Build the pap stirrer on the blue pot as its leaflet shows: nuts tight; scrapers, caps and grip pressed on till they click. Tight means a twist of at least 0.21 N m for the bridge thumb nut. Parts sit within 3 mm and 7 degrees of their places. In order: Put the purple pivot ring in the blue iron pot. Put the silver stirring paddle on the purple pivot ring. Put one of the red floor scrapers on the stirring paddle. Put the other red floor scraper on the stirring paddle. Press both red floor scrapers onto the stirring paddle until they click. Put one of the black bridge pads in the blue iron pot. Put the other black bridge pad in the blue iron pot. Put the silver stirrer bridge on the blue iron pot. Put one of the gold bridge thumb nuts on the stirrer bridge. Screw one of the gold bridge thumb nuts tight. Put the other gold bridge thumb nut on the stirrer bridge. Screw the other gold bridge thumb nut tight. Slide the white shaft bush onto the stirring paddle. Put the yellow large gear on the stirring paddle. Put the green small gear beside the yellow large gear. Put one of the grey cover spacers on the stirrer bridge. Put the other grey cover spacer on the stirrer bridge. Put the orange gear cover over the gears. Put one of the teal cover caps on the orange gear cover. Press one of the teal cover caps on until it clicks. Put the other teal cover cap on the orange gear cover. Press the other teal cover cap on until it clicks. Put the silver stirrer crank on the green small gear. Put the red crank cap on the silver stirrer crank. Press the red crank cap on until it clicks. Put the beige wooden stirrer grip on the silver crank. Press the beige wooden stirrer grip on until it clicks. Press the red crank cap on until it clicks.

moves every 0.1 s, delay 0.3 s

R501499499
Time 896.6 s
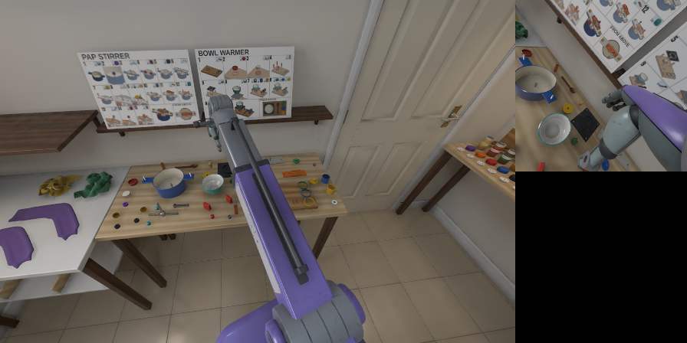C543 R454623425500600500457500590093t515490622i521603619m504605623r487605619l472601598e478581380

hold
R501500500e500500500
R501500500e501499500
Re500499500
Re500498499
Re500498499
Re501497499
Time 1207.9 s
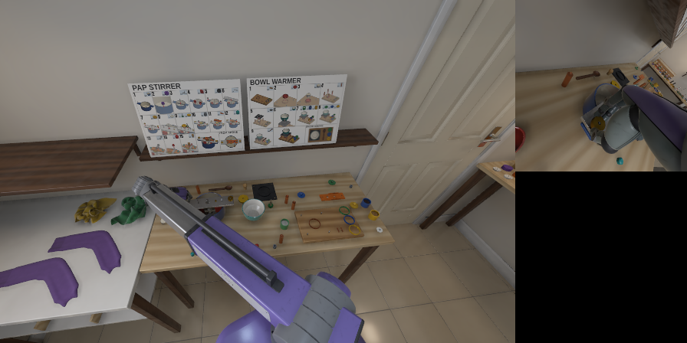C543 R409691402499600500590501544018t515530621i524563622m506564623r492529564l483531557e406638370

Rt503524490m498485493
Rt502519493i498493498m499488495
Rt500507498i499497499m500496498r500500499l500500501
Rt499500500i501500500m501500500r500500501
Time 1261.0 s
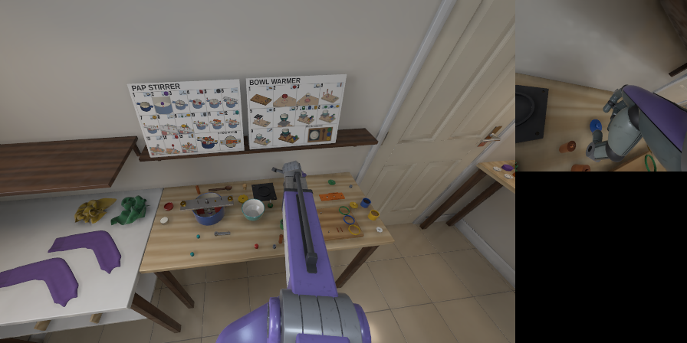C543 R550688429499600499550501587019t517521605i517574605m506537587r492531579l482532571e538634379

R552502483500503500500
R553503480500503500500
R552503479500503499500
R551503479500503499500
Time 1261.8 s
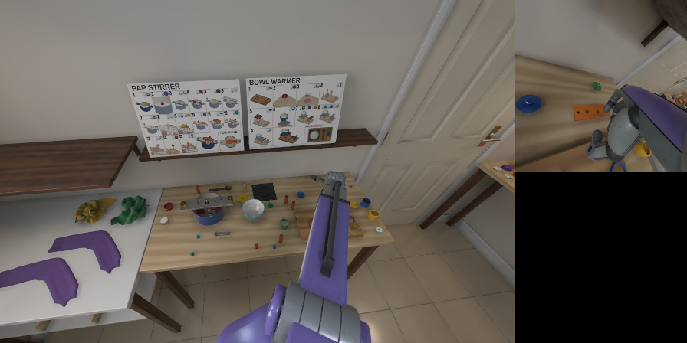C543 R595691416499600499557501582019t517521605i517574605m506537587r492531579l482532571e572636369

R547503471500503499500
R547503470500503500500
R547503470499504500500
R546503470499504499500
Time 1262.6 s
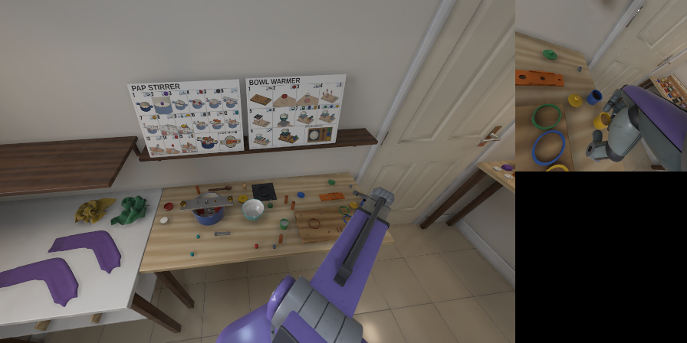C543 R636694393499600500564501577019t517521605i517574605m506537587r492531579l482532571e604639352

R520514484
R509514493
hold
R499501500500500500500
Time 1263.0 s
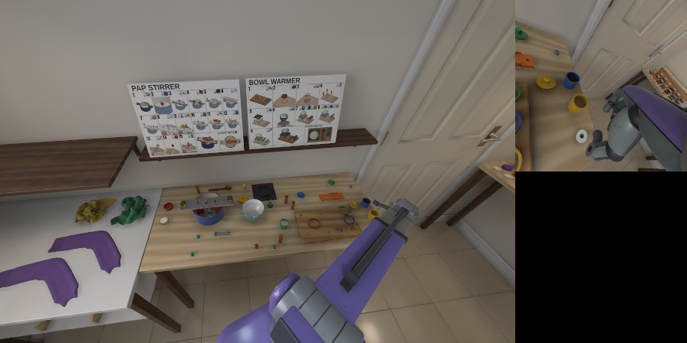C543 R652696381499600500568501573019t517521605i517574605m506537587r492531579l482532571e617641343

hold
hold
R498507500
R496517501
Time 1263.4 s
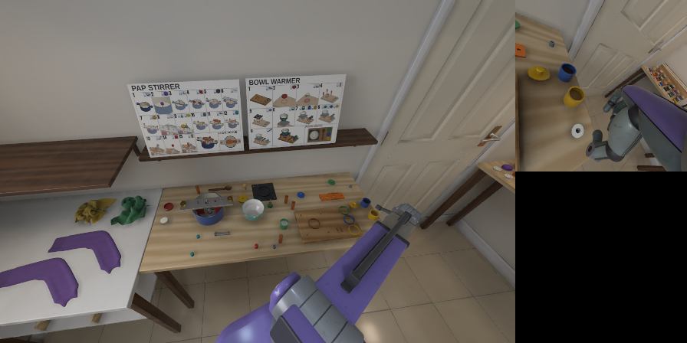C543 R655700379500600500569501572019t517521605i517574605m506537587r492531579l482532571e619644342

R494527501
R493532501
R494530501
R496526500
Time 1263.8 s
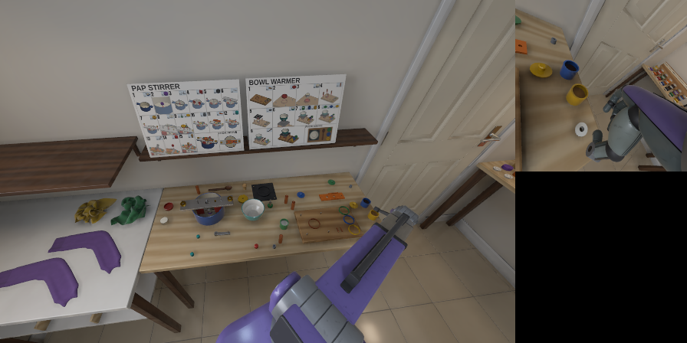C543 R654705379500600499569501572019t517521605i517574605m506537587r492531579l482532571e619647342

R498519500
R499512500
R499506500
hold
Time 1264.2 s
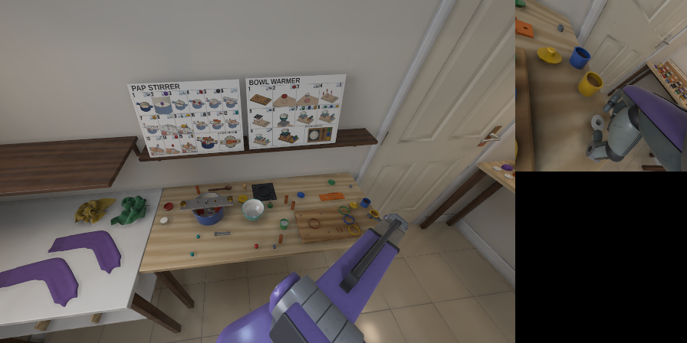C543 R652717380500600499569501572019t517521605i517574605m506537587r492531579l482532571e617657343

hold
Rt500503499i500497500
R500501500500500500500t501505499i501496500
hold
Rt501504500i501496501
Ri500496501
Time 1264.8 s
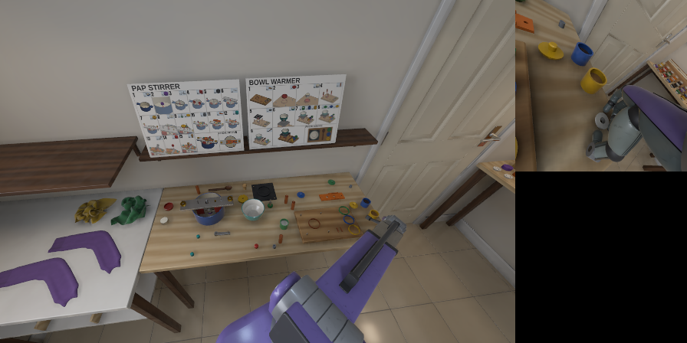C543 R652719380500600500569500572019t517522605i517574605m506537587r492531579l482532571e617660343

Ri500496501
Rt500502500i500496500
Rt500502500i500496500
Rt500503500i501496500
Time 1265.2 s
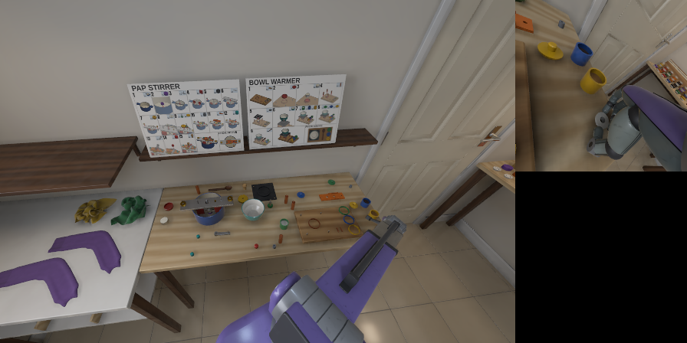C543 R652719380500600500569500572011t518527604i518570605m506537587r492531579l482532571e618660343

Rt500499499i500499500
Rt500501498i500497499m500499497r500499497l501500498
Rt500502498i500497499m500498496r500499496l502499496
R499500500t500504499i500496499m500498496r500499496
Rm500498496r500499496l502499496
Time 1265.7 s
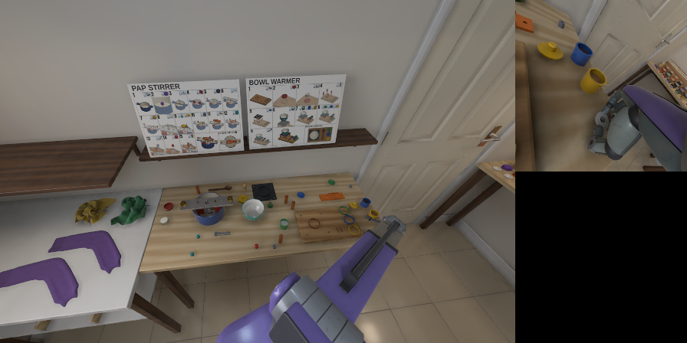C543 R652719380500600500569500572008t518529604i518567605m506537587r492531579l482532571e618660343

R499498500m500498496r500499496l501499496
R499496499m500499496r500499496l501499496
R499493499t501504499i501496499m500499496r500499496l501500497
R500490500m500499496r500499496l501500498
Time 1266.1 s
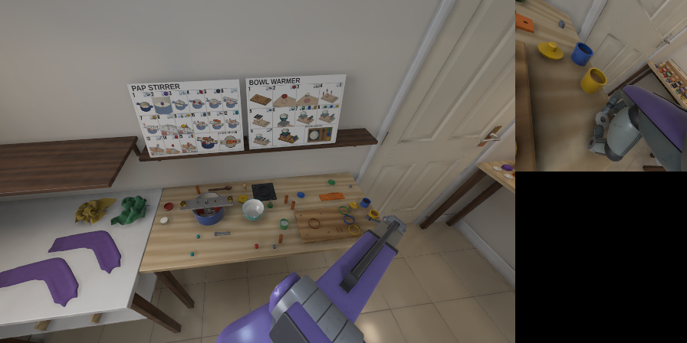C543 R652720380500600500569500572007t517529603i518566604m506534582r492530575l483531566e617660343

R500488500m500499496r500499496l501501498
R499486500
R499484500t500504499m500500497r500500497l500501499
R499484500
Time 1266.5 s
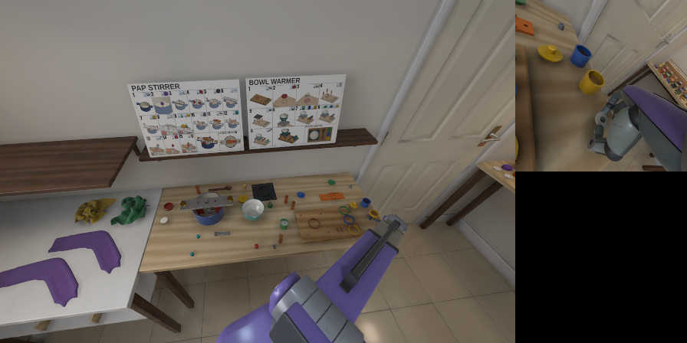C543 R652717380500600500569500572005t518529604i518566605m506533577r492529571l484530562e617658342

R499488500
Rr500500497
R500498500
hold
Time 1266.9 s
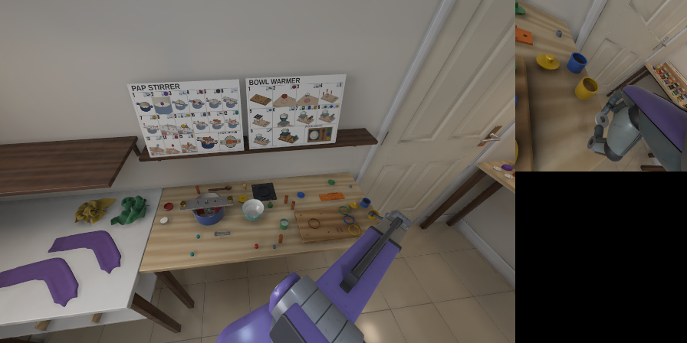C543 R652711380500600500569500572005t518529604i518566605m506533574r492528568l483531560e617653342

hold
hold
hold
R498500500
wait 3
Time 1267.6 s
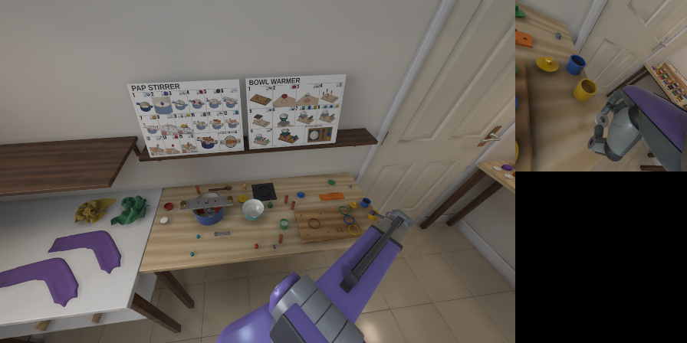C543 R652710380500600500569500572005t518529604i518566605m506533573r492528567l483531559e617652342

R499487501
R497476502
R484473509500498500500
R470476518500496500500
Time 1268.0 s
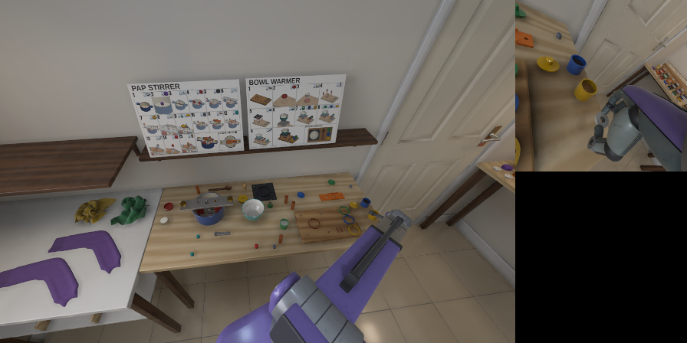C543 R652710380500600500569501572005t518529604i518566605m506533573r492528567l483531559e617652342

R458484526500495499500
R454491528500495499500
R452494528500494500500
R450495528501494500500
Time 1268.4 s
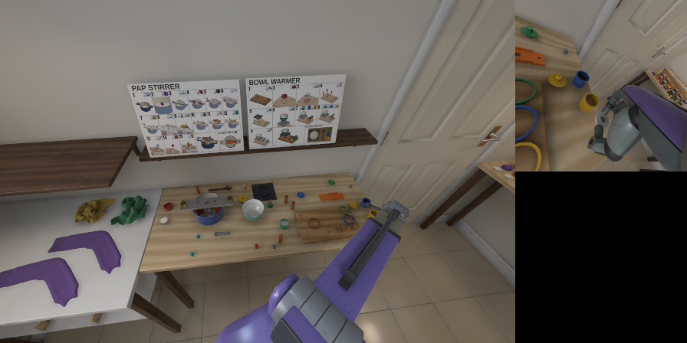C543 R643699385500600500566500575005t518529604i518566605m506533573r492528567l483531559e611644345

R450496527501494500500
R449497526501495500500
R448496526500495501500
R448496525500495501500
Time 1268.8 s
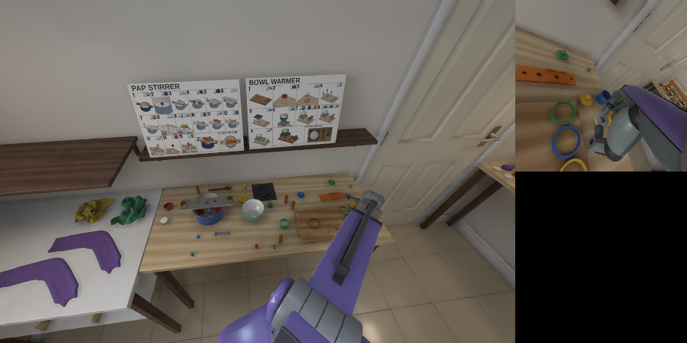C543 R623697396502600500560499580005t518529604i518566605m506533573r492528567l483531559e596641352

R448496523500495501500
R447497521501495500500
R447497519501495500500
R446496517501495501500
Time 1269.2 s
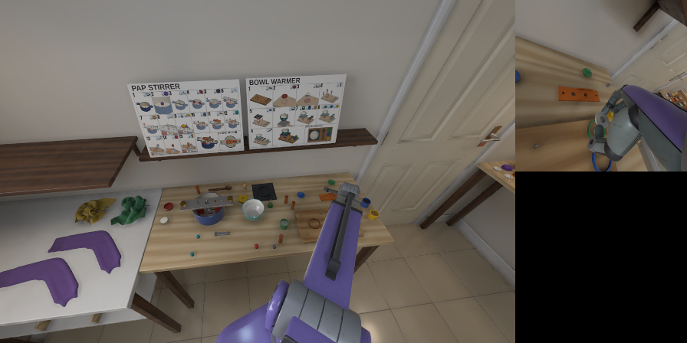C543 R602695407502600500554499584005t518529604i518566605m506533573r492528567l483531559e580640360

R446496516500495501500
R446496515500495500500
R445496513500495500500
R445496511501496501500
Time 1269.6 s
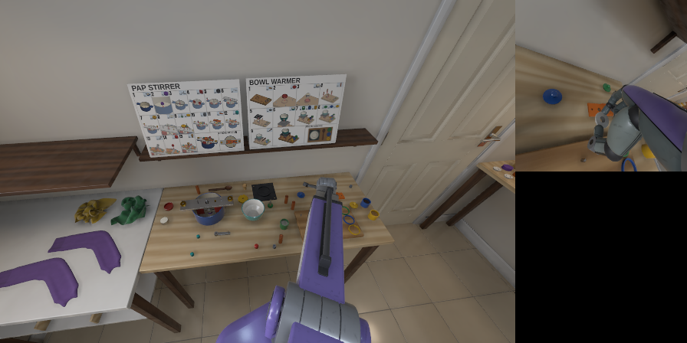C543 R580694415502600501548498587005t518529604i518566605m506533573r492528567l483531559e562639365

R444496510501496501500
R444496508500495501500
R445496506500495501500
R444496504500495500500
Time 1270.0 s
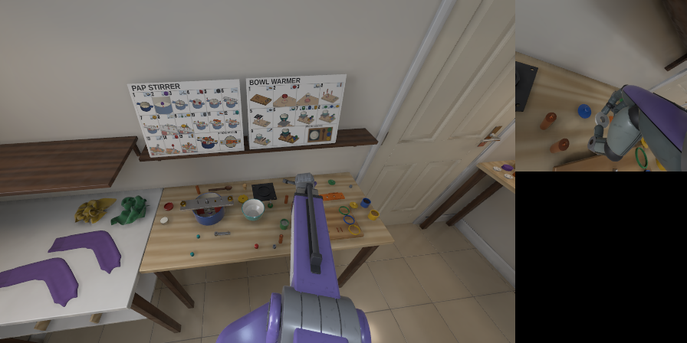C543 R556693420503600501543498590005t518529604i518566605m506533573r492528567l483531559e545638369

R444496503500495500500
R445497502500495501500
R445497499500496501500
R444497497500496501500
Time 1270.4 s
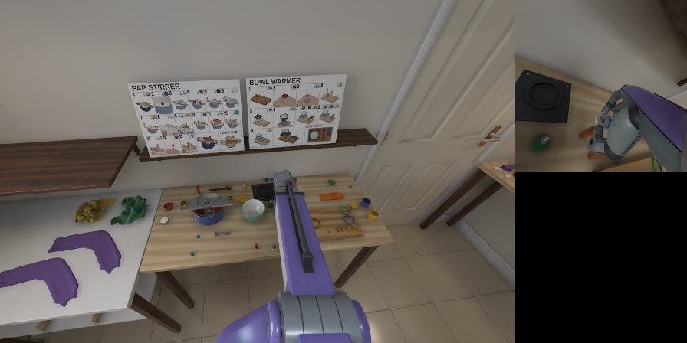C543 R533691423503600501536498593005t518529604i518566605m506533573r492528567l483531559e527637370

R445497495500495501500
R445497493500495501500
R445496492501495500500
R444495492500495500500
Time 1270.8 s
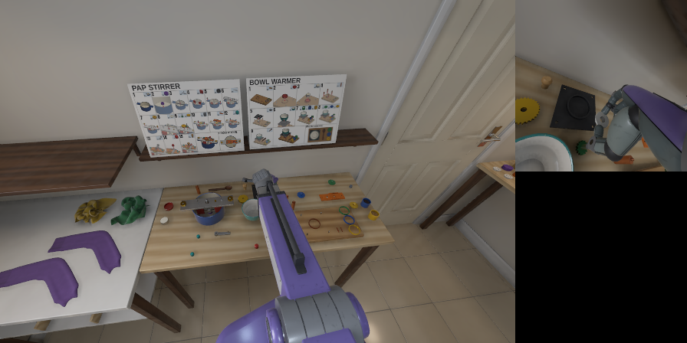C543 R509690422503600502531498595005t518529604i518566605m506533573r492528567l483531559e510636370

R446495490500495501500
R447496488500494501500
R448496486500494500500
R446496485500494500500
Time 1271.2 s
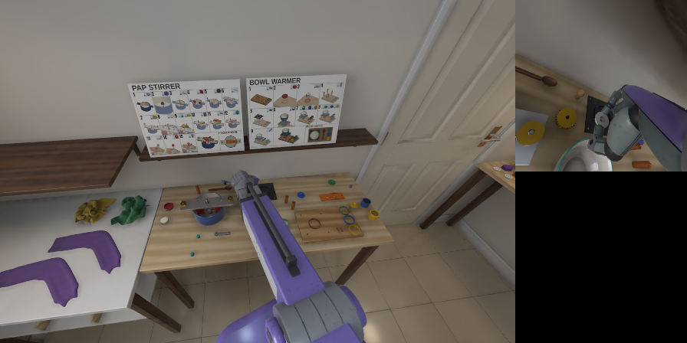C543 R485688419504600502524497597005t518529604i518566605m506533573r492528567l483531559e492635368

R447496484500494501500
R447497484500494501500
R448497484500494501500
R452499485500494501500
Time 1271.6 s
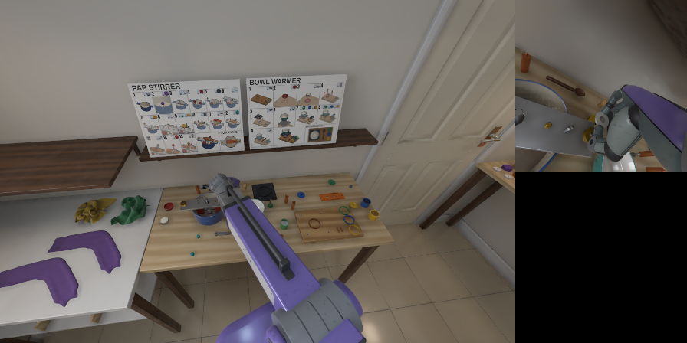C543 R463687413504600503516496599005t518529604i518566605m506533573r492528567l483531559e475634363

R464504489
R479508493500497500500
R492507497
R499502499
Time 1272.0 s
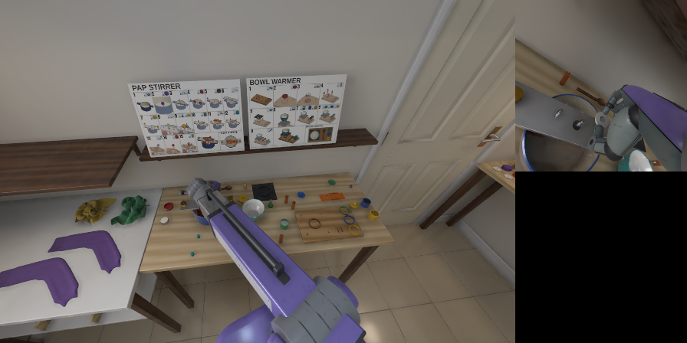C543 R442687407503600504508496600005t518529604i518566605m506533573r492528567l483531559e459634358

hold
R502499500500500501500
hold
hold
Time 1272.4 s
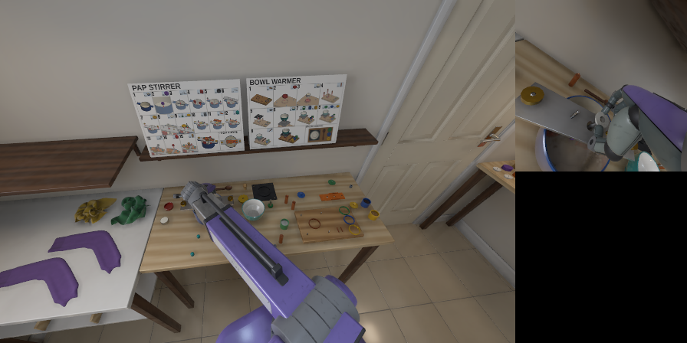C543 R438689406504600504506496600005t518529604i518566605m506533573r492528567l483531559e454636357

R502499500501500502500t501503499i500495497r499501498l501500500
R502500500
R502502499501500502500
R502503500
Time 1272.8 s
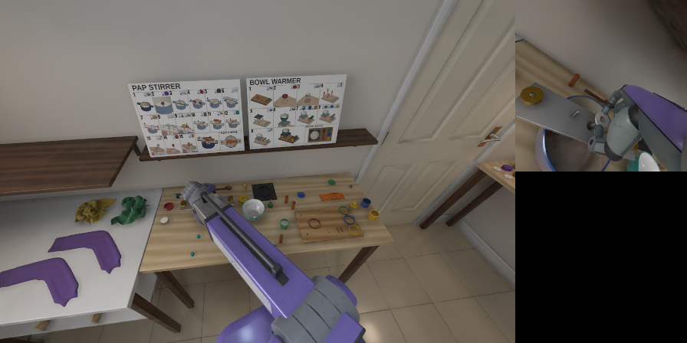C543 R438689406503600504506496600005t518529604i518566605m506533573r492528567l483531559e455636357

R502503500
R501504500
R501504499
R501504499
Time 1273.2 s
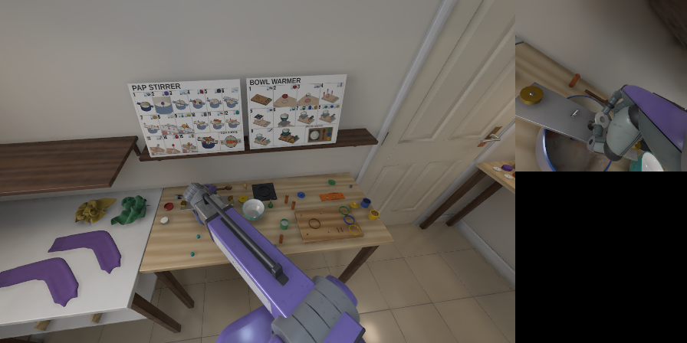C543 R438690406501600505506495600005t519529604i518565604m506532573r492529566l483531558e456637357

hold
R501500500
hold
hold
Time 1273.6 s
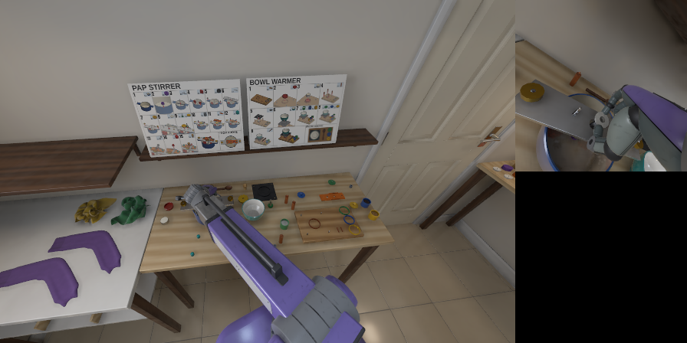C543 R438692406501600505506495600005t519529604i518565604m506532573r492529566l483531558e456639357

hold
hold
R502499500
hold
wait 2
